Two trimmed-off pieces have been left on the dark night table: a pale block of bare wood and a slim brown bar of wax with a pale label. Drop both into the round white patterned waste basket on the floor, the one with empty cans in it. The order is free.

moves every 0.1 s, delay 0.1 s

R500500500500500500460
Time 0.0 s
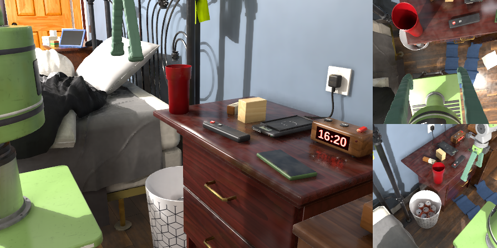C519 R456533500500600500548500412140e406370482

R506501501500500499460
R516503502501501499460
R526506502501501498500
R534507503501501497460
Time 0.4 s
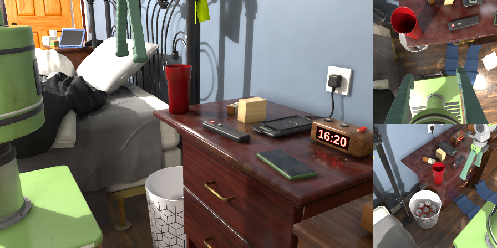C519 R461534501501600501547500412131e409371482

R540508504502501496460
R547508503502502496465
R552508503502502495500
R553508503502502495500
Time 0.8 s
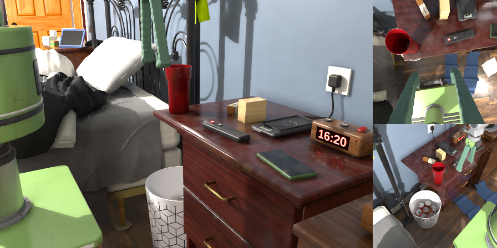C519 R480538502505600503545500411095e419376483

R553509504502501495500
R553512507502501494500
R552514509502502494500
R551515511503502493500
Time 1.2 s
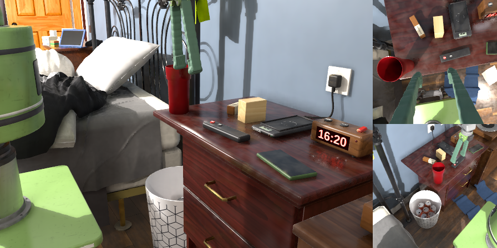C519 R504542504511599506543500410083e432385484

R551517512503501493500
R550518512503501493500
R548518512503501493500
R545516511503501493500
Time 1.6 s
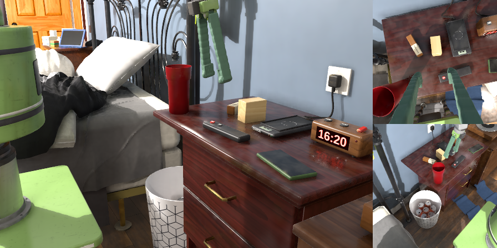C519 R526550509519598509541500409083e444398486

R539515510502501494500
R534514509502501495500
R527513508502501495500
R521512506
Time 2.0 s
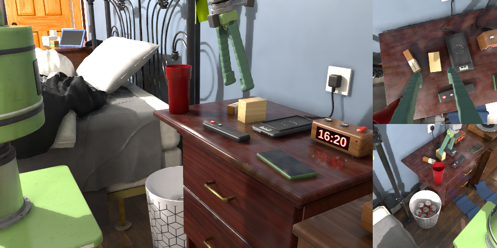C519 R543557513525596511540500408083e453410488

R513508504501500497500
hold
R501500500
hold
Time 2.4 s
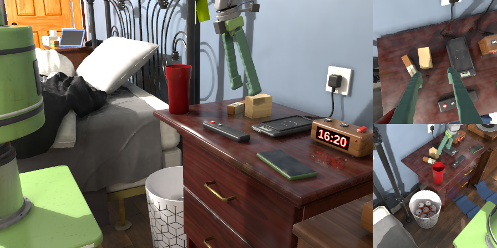C519 R547560514528595512540500408083e456415488

R500500500
R500499500500500500490
R502501503
R504506509
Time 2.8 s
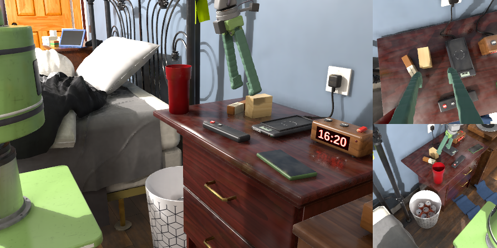C519 R548560514528595512540500408083e456415488

R506509513500499500500
R508509516501499500500
R510511518501499501500
R511513518
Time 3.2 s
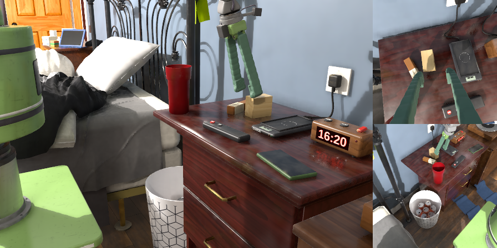C519 R551563520527595513541501409073e458420491

R513515515501499500500
R514515512501499499500
R513515510500499498500
R511514508499498498500
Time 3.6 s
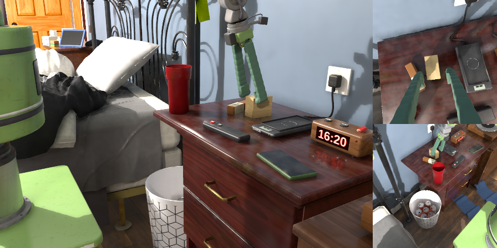C519 R557570526526595514542501409073e461430494

R510512506
R510511504
R508509503
R506507503
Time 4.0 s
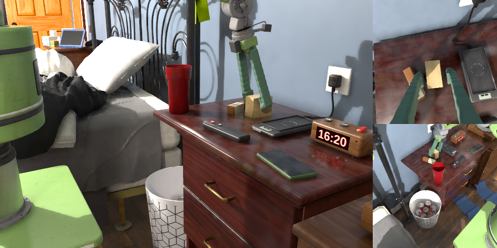C519 R561575529527595513544500410073e464439496

R504504502
hold
hold
R500500500500500499460
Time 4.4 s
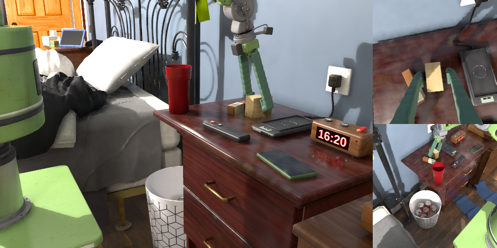C519 R562577530527595513544500410073e464442496

R500500500500500500460
R500500500500500500460
hold
hold
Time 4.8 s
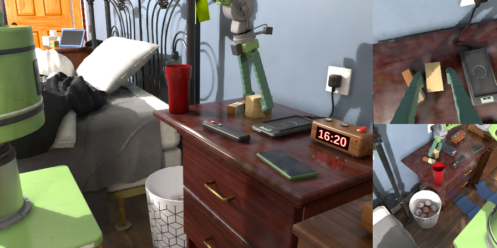C519 R562577530528595513544500410072e464442497

R500500500500500500460
R500500500500500500460
R500500500500500500460
R500500500500500500460
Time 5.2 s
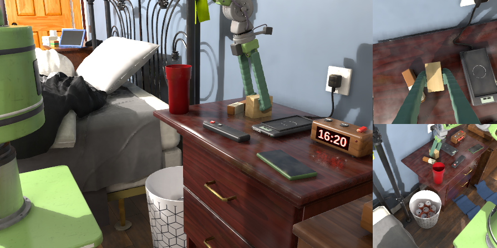C519 R562577530528595513544500410045e464442497

R500500500500500500490
R500500500500500500490
R500500500500500500490
hold
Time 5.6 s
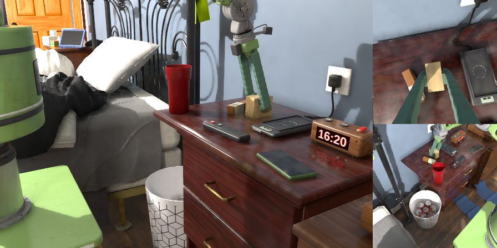C519 R562577530528595513544500410044e464442497

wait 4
R500492501
R499483502
R496474504
R493470508501500501500
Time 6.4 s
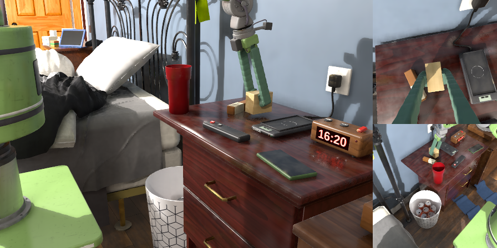C519 R562572530528595513544500410044e463439497

R488467516501501501500
R481467524502501501500
R475472532502501501500
R471478537502501501500
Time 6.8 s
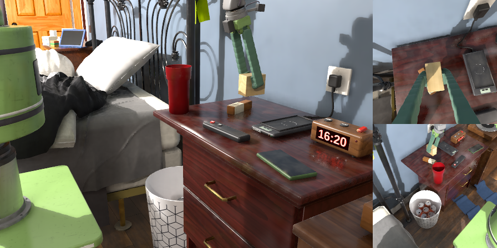C519 R555558539529595515542502409044e458426499

R469486540502502501500
R468492541
R467499541501501501500
R467505541501501501500
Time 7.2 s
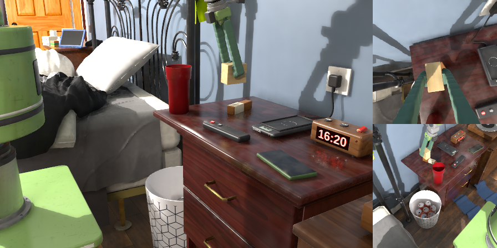C519 R542553557529594517540504408044e450417507

R467511540500501501500
R467515538500501501500
R468520536499501500500
R469525533499502500500
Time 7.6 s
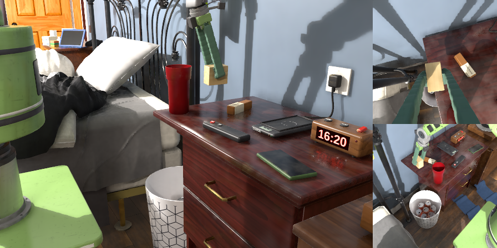C519 R527558574528595516538504408044e444417518

R470531530498502500500
R471535526497501500500
R473539522497501500500
R474542517497502500500
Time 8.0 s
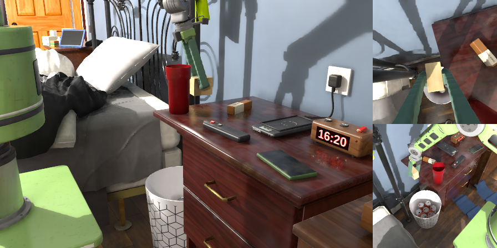C519 R514573587528595511536500407044e439425531

R476545511497502500500
R478547506497502499500
R481548501497502499500
R482549498498502499500
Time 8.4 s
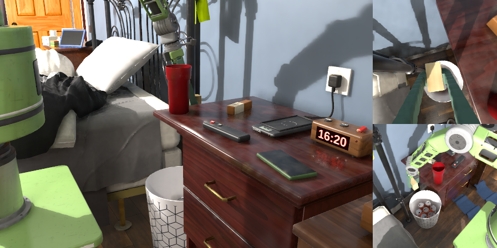C519 R504593592529596504532494406044e436440541

R484549495498503500500
R485549492498503500500
R485550489499503499500
R486549487500503499500
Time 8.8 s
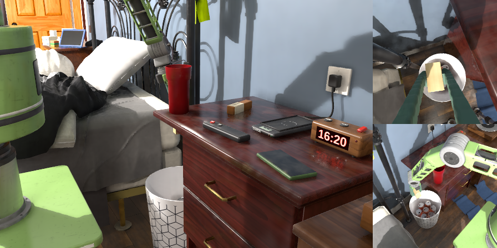C519 R496616589529596499528490404044e435457546

R487548486500503499500
R487548485500503499500
R487549484501503499500
R488548483502504499500
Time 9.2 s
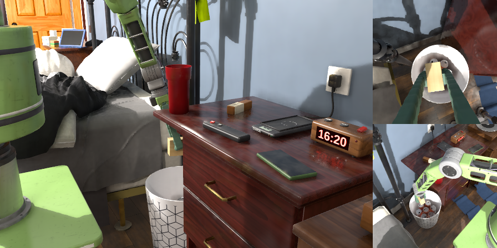C519 R490638582530595497523490403044e434474547

R488548482502504499500
R488547481502504499500
R489547482503504499500
R490546483504504500500
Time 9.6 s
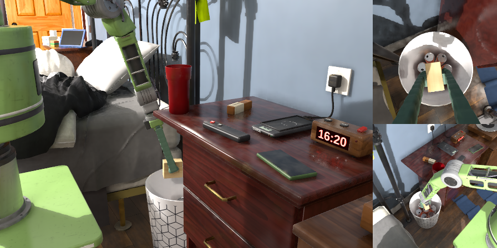C519 R485659574530595497517492402044e432492544

R491542485504504499500
R492537487503503499500
R494532490503502499500
R496528492503502499500
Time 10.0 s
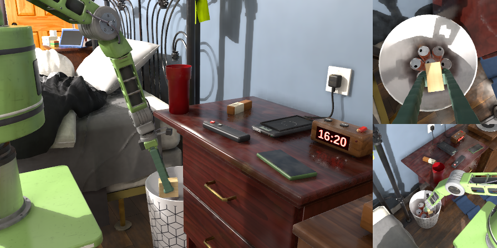C519 R480678567531595500511496401044e429509539

R498521495
R500515498501501500500
R501508499
hold
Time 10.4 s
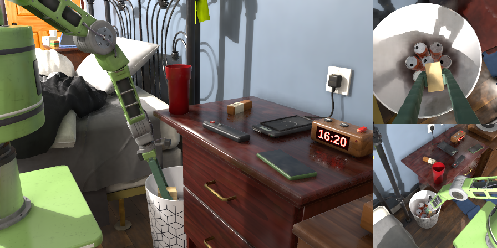C519 R479686565531595501509498400044e426520534

hold
hold
R500502500
R500508500e499508501
R500514501e500514502
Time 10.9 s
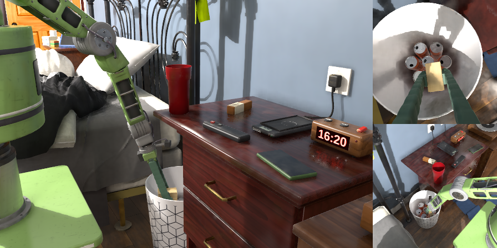C519 R480687565531595501509499400044e426521533

R500515501e500515502
R500509501e500509502
R500503500
hold
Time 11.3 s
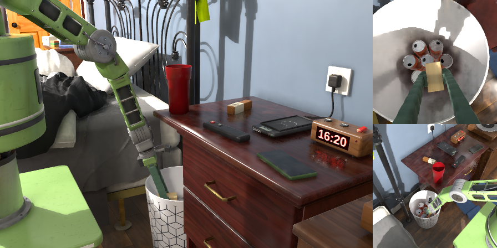C519 R480692565531595501509498400044e426527533

hold
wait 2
R500500500500500500527
hold
hold
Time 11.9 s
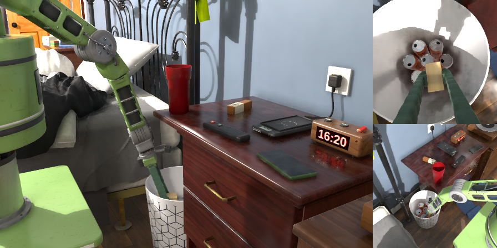C519 R480693565531595501509499400044e426527533

hold
hold
hold
hold
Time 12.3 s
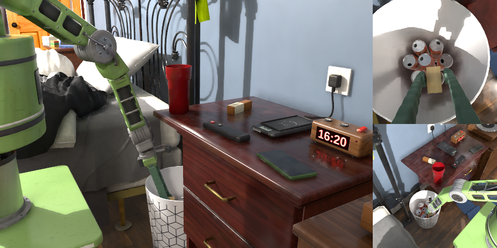C519 R480693565531595501509499400062e426527533

hold
hold
hold
R501491501499500500500
R503482502498499500500
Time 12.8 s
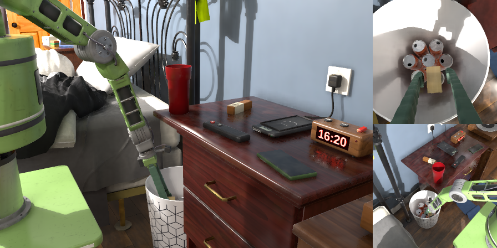C519 R479692565531595501509498400071e426527533

R506473505497497500500
R507467506495496500500
R509459509494496501500
R511454511493495502509
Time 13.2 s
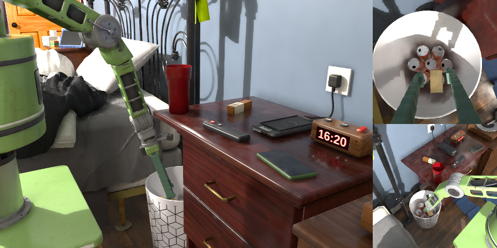C519 R483679568532595498514493401071e429515539

R511451513494494502500
R509451514494495502500
R508450515494495502500
R507450516494494502500
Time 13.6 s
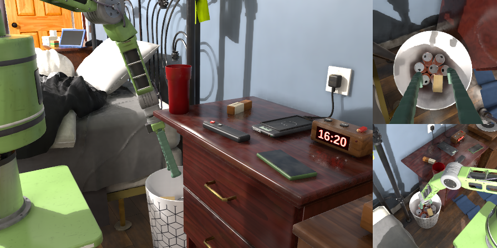C519 R487658574530595493522486404080e432496544

R507451517495494502500
R506451517496495503500
R505450516497495503500
R504450516497495503500
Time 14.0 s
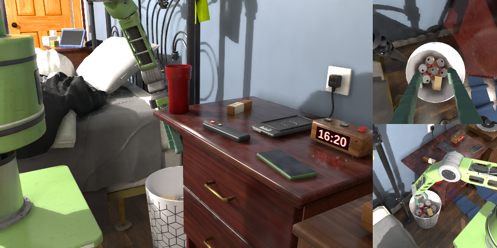C519 R490636582528596490531481407080e433479548

R504450516498495503500
R504451515499495504500
R504450513500495504500
R505450511501494504500
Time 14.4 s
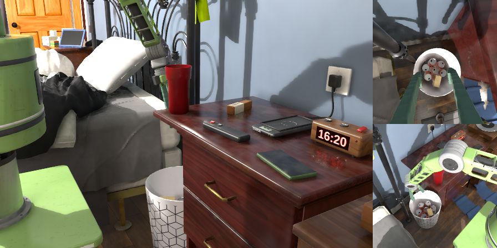C519 R492613589525597491540481410080e432462548

R507449508502494504500
R510449503503494504500
R514451496504493504500
R520455488504492504500
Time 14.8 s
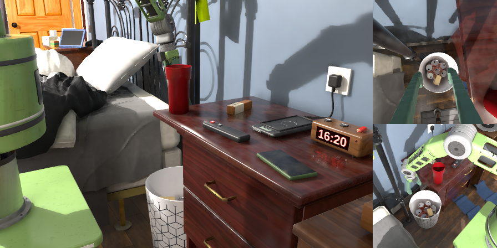C519 R496590591520598498550488414080e433444543

R526462479505493504500
R530470473505493503500
R532477468505493501500
R534483466504494500500
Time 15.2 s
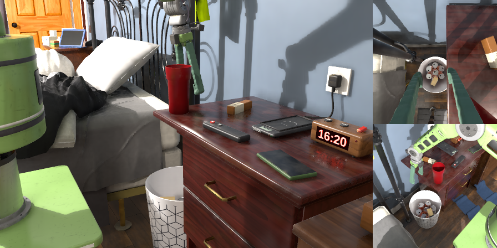C519 R508574581516598508560496420080e438429531

R536488464503494500500
R537491463503494500500
R536494463503495499500
R536497464502495498500
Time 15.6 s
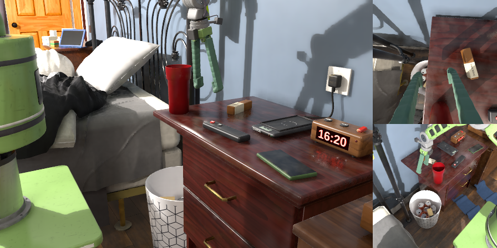C519 R523569565515598515567501425080e447426517

R534500466501495498500
R532500468501496498500
R528500472501497498500
R524502477500497498500
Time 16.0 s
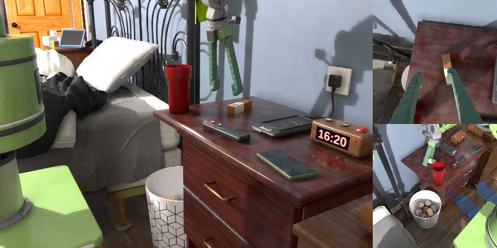C519 R538569550516597519572501430080e454428506

R520505483500498498500
R515505487500499498500
R508503492
hold
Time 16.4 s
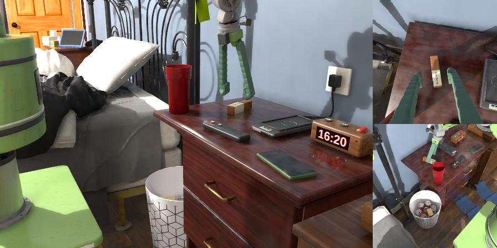C519 R546571542517597519574500433080e458433501

hold
hold
R502507502
R503514503500500500478
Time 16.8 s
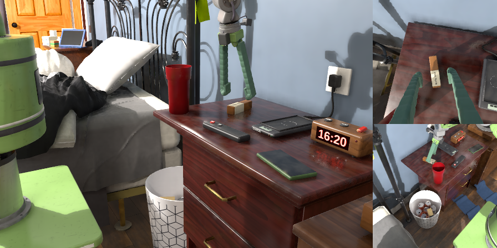C519 R546571542518596519574500432080e458433500

R504518504
R504518504
R503517503
R503515503
